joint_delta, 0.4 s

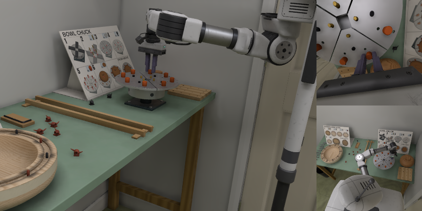R joints -39 97 90 99 -97 -89 31, 750 -99 125, 1 0 -100, 100 -2 1, 18. Torso joints 666. Base. Camera 92 1239 468, 39 -86 -32, -90 -44 8

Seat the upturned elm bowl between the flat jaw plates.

R501501498498497497501512
